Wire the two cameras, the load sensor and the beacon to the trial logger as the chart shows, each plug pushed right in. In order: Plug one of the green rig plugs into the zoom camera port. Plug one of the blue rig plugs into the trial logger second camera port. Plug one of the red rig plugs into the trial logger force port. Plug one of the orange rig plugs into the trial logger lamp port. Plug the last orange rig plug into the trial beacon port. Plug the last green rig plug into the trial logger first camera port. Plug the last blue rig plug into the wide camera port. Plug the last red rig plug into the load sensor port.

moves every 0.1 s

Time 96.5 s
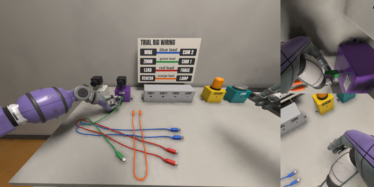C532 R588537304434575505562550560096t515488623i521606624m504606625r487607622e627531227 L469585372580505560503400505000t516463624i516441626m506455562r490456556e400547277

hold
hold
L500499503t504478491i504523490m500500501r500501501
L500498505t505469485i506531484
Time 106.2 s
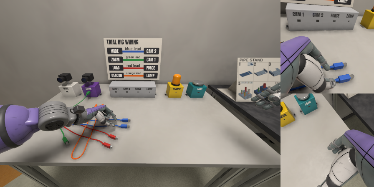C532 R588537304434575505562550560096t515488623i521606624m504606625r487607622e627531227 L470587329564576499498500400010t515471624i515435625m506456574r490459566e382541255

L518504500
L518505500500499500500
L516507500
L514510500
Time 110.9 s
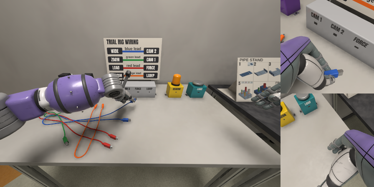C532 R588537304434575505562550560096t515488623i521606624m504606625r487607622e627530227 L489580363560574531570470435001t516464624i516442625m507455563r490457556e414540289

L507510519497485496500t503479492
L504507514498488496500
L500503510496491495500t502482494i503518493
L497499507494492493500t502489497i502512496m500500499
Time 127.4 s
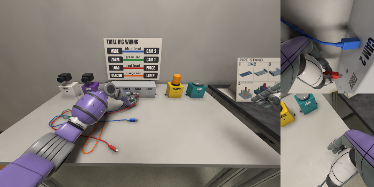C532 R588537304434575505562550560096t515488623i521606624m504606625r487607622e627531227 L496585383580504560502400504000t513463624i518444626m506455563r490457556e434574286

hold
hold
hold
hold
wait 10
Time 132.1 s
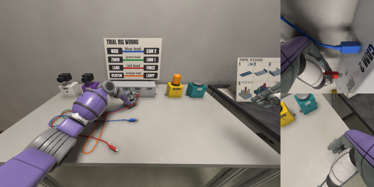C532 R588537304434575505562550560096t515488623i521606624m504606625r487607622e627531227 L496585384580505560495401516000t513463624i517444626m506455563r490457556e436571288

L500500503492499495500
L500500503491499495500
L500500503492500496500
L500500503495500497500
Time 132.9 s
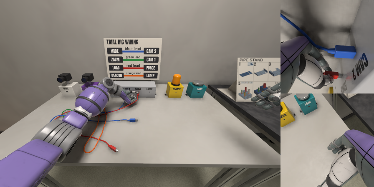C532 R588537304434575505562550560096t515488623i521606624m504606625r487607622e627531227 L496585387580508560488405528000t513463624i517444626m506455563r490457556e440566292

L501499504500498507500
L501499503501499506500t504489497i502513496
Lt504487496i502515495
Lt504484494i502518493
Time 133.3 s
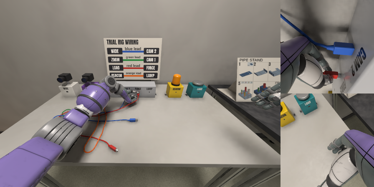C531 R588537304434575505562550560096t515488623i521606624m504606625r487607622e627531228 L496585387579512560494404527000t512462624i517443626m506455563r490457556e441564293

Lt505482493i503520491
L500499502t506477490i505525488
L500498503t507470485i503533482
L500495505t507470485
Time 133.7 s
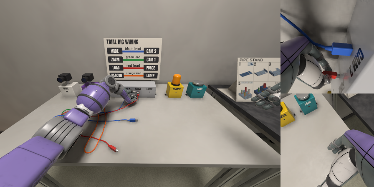C532 R588537304434575505562550560096t515488623i521606624m504606625r487607622e627531227 L496585388579513561494404527000t509460623i517444626m506455563r490457556e441564293

L501495506i505533482
L501495507
L502495507t510471486i506534481
L502494508
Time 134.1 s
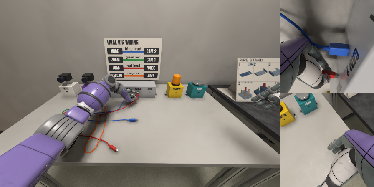C531 R588537304434575505562550560096t515488623i521606624m504606625r487607622e627531228 L495585389579513560495404528000t507459622i516443626m506455563r490457556e443562294

L502493509
L503493510
L503493511
L503494511
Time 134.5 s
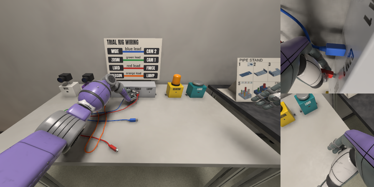C531 R588537304434575505562550560096t515488623i521606624m504606625r487607622e627531228 L495585391579514560495404529000t505454620i516440627m506455563r490457556e445560295

L504493510
hold
L505492508502500499500t514479490
hold
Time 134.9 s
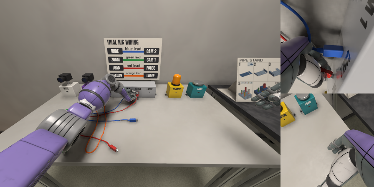C531 R588537304434575505562550560096t515488623i521606624m504606625r487607622e627531228 L495585391578514561494405529000t504451619i516440627m506455563r490457556e445559296

hold
L506496494t514483492i506536482
L506499482t513487495i505532485
L504500480t512488496i504528488
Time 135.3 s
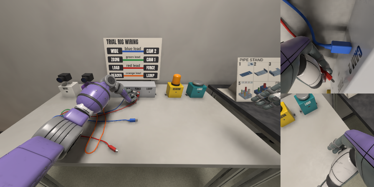C532 R588537304434575505562550560096t515488623i521606624m504606625r487607622e627530227 L496585386578512561494404527000t500454619i518450624m506455563r490457556e441564293

L500503484t515489497i503519491
L500501492t516490498i502513494
Lt516495500i501507497
Lt516499502i500502499
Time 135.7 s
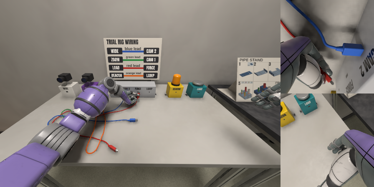C532 R588537304434575505562550560096t515488623i521606624m504606625r487607622e627531227 L496585384578512561494404527000t499457620i517450624m506455563r490457556e438568290

hold
Lm500500501r500500501
Lt513495501i501505499
Lt508493499
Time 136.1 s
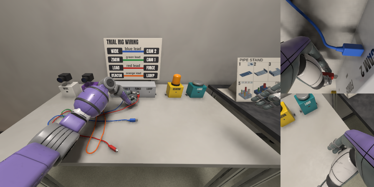C532 R588537304434575505562550560096t515488623i521606624m504606625r487607622e627531227 L496585384579512561494404527000t508464624i516445626m506455564r490457556e438568290

Lt504492498m500501501
Lt506491498r500501501
hold
hold
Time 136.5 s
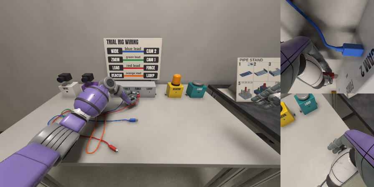C532 R588537304434575505562550560096t515488623i521606624m504606625r487607622e627531227 L496585384579512561494404527000t511464624i517444626m506456564r490458557e438568291

hold
hold
hold
hold
hold
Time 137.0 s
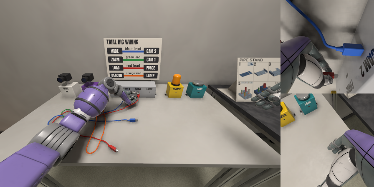C532 R588537304434575505562550560096t515488623i521606624m504606625r487607622e627531227 L496585384579512561494404527000t511463624i517444626m506456564r490458557e438568291

hold
hold
hold
hold
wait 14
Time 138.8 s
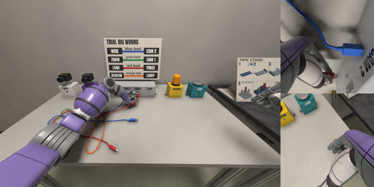C532 R588537304434575505562550560096t515488623i521606624m504606625r487607622e627531227 L496585384579512561494404527000t512463624i517445626m506456564r490458557e438568291

hold
hold
hold
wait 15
L500499500500500501500
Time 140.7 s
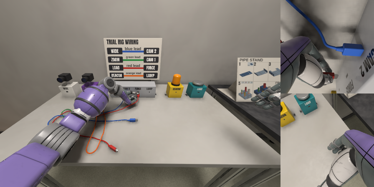C532 R588537304434575505562550560096t515488623i521606624m504606625r487607622e627531227 L496585384579512561494404527000t512462624i517445626m506456564r490458557e438568291

L499496498501502505500t504490497i501511496
L499492496502504511500t504489497i502512496m500499499r500499499
L500488494503505516500
L501486491504506520500
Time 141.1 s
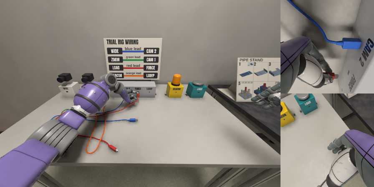C532 R588537304434575505562550560096t515488623i521606624m504606625r487607622e627531227 L496583382579520558505403525000t512462624i517446626m506455564r490457557e438565292

L501484489505508523500m500500499r500500499e497480507
L502484487506510525500t504486495i501514494e497478507
L503485484507511526500t504484494i501516493
L505488482508512527500t505482493i502518492
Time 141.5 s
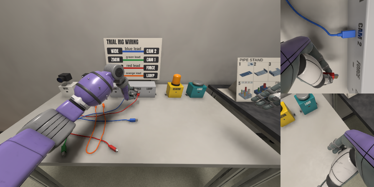C532 R588537304434575505562550560096t515488623i521606624m504606625r487607622e627531227 L496577376574544550545411513000t511462624i516446626m506455563r490457556e436557294

L507491482510512526500t506479492i504520491
L508495482510512525500t506477491i504522490
L508499481511513525500t507476490i505523489
L508502481511514525500
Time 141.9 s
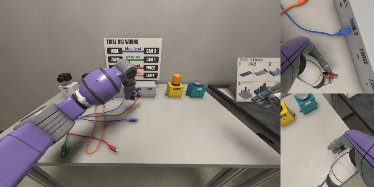C532 R588537304434575505562550560096t515488623i521606624m504606625r487607622e627531227 L499575368562563546575435489000t510462624i517446626m506455563r490457556e437553296

L507508484511513524500
L506512487512513523500e498497500
L505516490512513523500
L504517494512512522500
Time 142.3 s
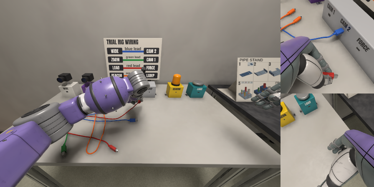C532 R588537304434575505562550560096t515488623i521606624m504606625r487607622e627531227 L500580362547574548588467465000t510463624i516445626m506455563r490457556e436552296

L503518496511511519500
L502517497510508516500
L501516498508505512500
L501517499506504509500t508478492i504520491
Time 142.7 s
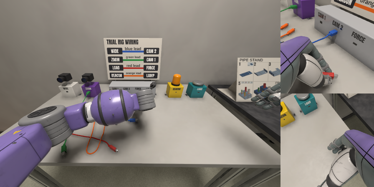C532 R588537304434575505562550560096t515488623i521606624m504606625r487607622e627531227 L501587361535577554587495451000t510463624i516445626m506455563r490457556e438555295

L501519500t507485496i503514495r500499500e501505499
L500519500501501501500t506487497i502512496
L500512500t506487496
hold
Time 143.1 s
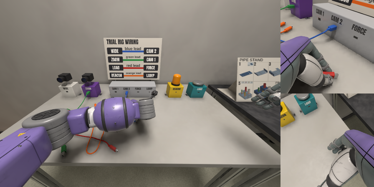C532 R588537304434575505562550560096t515488623i521606624m504606625r487607622e627531227 L501594361533576556586500449000t512463625i516444626m506455563r490456556e438557295

Lt504485495i502516494
Lt503483494i503518493
L500500500500500500500t504481493i504521491
hold
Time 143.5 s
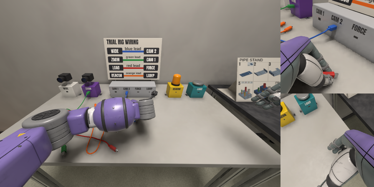C531 R588537304434575505562550560096t515488623i521606624m504606625r487607622e627531227 L501594361533576556586500449000t512463625i516444626m506455563r490456556e438557295

Li503520492
hold
Lt504483494i501517493
Lt502494498i495507497
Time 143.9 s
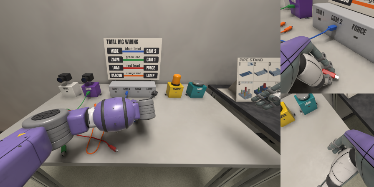C532 R588537304434575505562550560096t515488623i521606624m504606625r487607622e627531227 L501593361533576556586500449000t511462624i523447626m506455563r490456556e438557295

Lt501502500i495498500
Lt502502501i498498500
Lt501502501i499498500
Lt500502500i499498499
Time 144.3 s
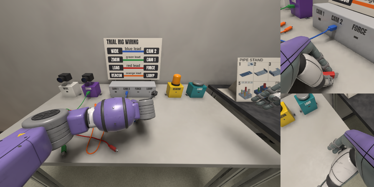C532 R588537304434575505562550560096t515488623i521606624m504606625r487607622e627531227 L501594361533576556586500449001t512465625i518442627m506455563r490456556e438557295

Lt500505499i499496499m500500501
Lt501511499i498491499m500499504r500502504
Lt502511500i498493500m500500505r500501505
Lt502506500m500501507r500501505
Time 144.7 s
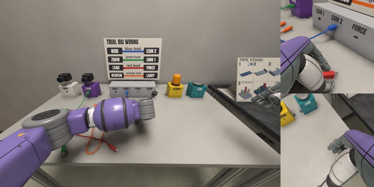C532 R588537304434575505562550560096t515488623i521606624m504606625r487607622e627531227 L501594361533576556586500449012t513472624i516436625m506455565r490458558e438557295

Lt502499500m500501504r500501505
L500501500t501497500r500501504
Lm500500502r500501504
L500496500r500501502
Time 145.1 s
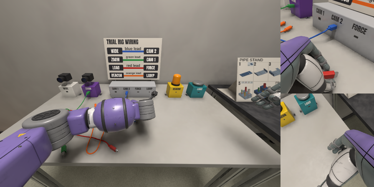C532 R588537304434575505562550560096t515488623i521606624m504606625r487607622e627531227 L501594361533576556586500449014t515473624i515433626m507456570r490459564e438557295

L499489500m500500502
L497482496m500500502
L494479490
L491482485m500500502
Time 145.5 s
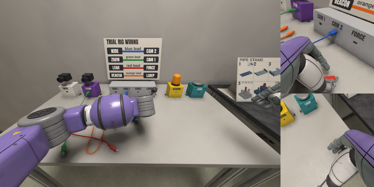C532 R588537304434575505562550560096t515488623i521606624m504606625r487607622e627531227 L500588359533576556586500449013t515473624i515433626m507456573r490460566e436555295

L489487482e486493498
L490493484
L493497488499500501500
L497500494
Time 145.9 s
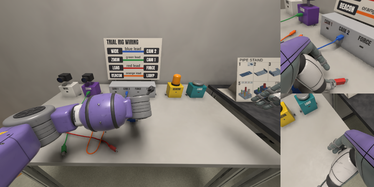C532 R588537304434575505562550560096t515488623i521606624m504606625r487607622e627531227 L496584353533576556586500449013t515473624i515434626m507456574r490460566e431553294

hold
hold
L496497495500505500500t500499500i500503499
L491493489500511500500
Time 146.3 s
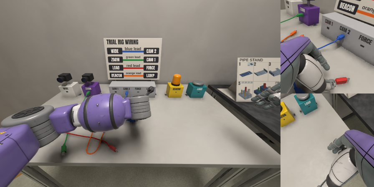C532 R588537304434575505562550560096t515488623i521606624m504606625r487607622e627531227 L495584351534577554585500447012t515472624i515434626m507456574r490460566e429553293

L486489485500516499500t501494499i501508498m500500499r500500499
L484488482500520499500t500499500i500501500m499500500r500500501e455489481
L480487478500524500500t500498500i500501500r500500501
L478486475500527500500t500490498i501508498m500500498r500500498
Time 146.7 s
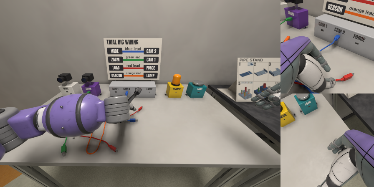C532 R588537304434575505562550560096t515488623i521606624m504606625r487607622e627531227 L489579344548577543567500426008t515470624i516438625m506456574r490460566e411549286

L477487473500529500500t499500500i500499500m500501500r499500500
L476490472499530500500t501493498i501506498m500500499r500500499
L476496472499529500500t500504502i499495502m500500501r500500501
L477501472499529499500
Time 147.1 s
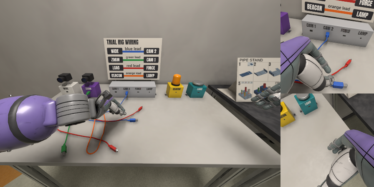C532 R588537304434575505562550560096t515488623i521606624m504606625r487607622e627531227 L480575331560577520531500405000t516464623i516443624m506456573r490460565e390544267

L477508471499530499500r500500501
L477512473500530499500t500502500
L479515476500529499500
L481516479500526499500
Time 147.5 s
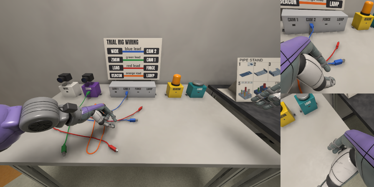C532 R588537304434575505562550560096t515488623i521606624m504606625r487607622e627531227 L472579320564577496494500400006t515468625i515438626m506456574r490460566e380541249

L483516481500524499500
L485516482500522499500
L488514485500519500500
L491511488500515500500
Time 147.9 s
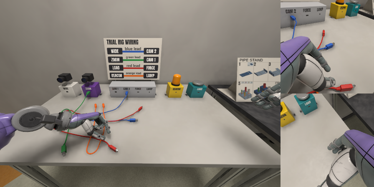C532 R588537304434575505562550560096t515488623i521606624m504606625r487607622e627531227 L465585311560576476462500408007t515469624i515438626m506456574r490460566e378541244

L495506493500509500500
L498502498500504500500
hold
hold
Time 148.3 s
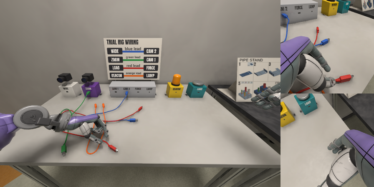C532 R588537304434575505562550560096t515488623i521606624m504606625r487607622e627531227 L463587308557576469452501412007t515469624i515438626m506456574r490460566e378542244

L505501497
L511502493
L515503491e501497504
L515504492499499500500
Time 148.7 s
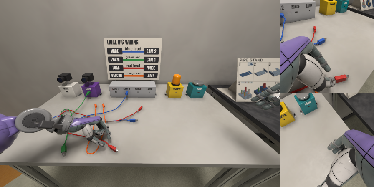C532 R588537304434575505562550560096t515488623i521606624m504606625r487607622e627531227 L466588306556577469452500413007t515469624i515438626m506456574r490460566e378542245

L513507493
L512511493
L507512495
L503511498
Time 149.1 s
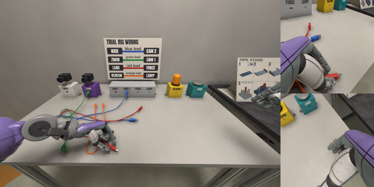C532 R588537304434575505562550560096t515488623i521606624m504606625r487607622e627531227 L472592303557576469452500412007t515469624i515438626m506456574r490460566e379542246

L500509500
L500507500500500501500
hold
Lt499500500
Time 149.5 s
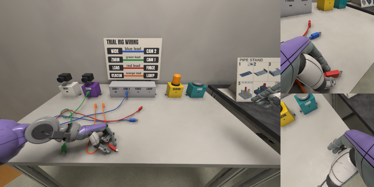C532 R588537304434575505562550560096t515488623i521606624m504606625r487607622e627531227 L472594303556577469452500412007t516469624i516438625m506456574r490460566e379543247

hold
Lt499495500i500505500
hold
Lt499495500i500506500
Lt499495500i501506500
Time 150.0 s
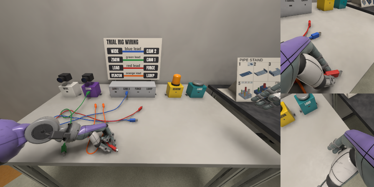C532 R588537304434575505562550560096t515488623i521606624m504606625r487607622e627531227 L472594303556577469452500412001t516465625i516442626m506456574r490460566e379543247

Lt499497499i500503499
L500503499t500492497i502508497m500500499r500500498
Lt500487495i502513494m500500497r500500497
Lt500485494i502514494r500500497
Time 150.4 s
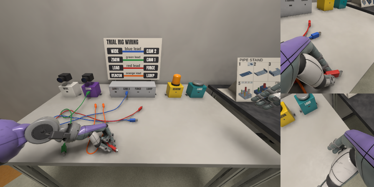C532 R588537304434575505562550560096t515488623i521606624m504606625r487607622e627531227 L472594303556577469452499412000t517464624i516444626m506456573r490460565e379543247

L500500500t500485495i502514495m500500497r500500497
L500497500m500500497r500500497
L500490500m500500497r500500497
L500483500t500490497i502510496m500500497r500499497
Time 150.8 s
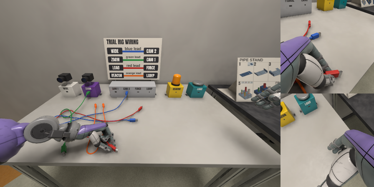C532 R588537304434575505562550560096t515488623i521606624m504606625r487607622e627530227 L472593303556577469452499412000t516463624i516444626m506456569r490460560e379543247

L500479500t500494499i501507498m500500497r500499497
L500479500m500500497
L500482500t500493498r500499499
L500486500
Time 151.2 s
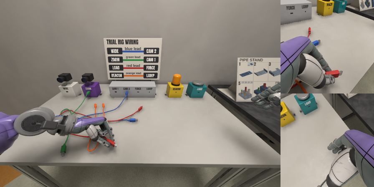C532 R588537304434575505562550560096t515488623i521606624m504606625r487607622e627531227 L472585303556577469452499412000t516464625i516444626m506456566r490459558e379541246

L500491500
hold
hold
hold
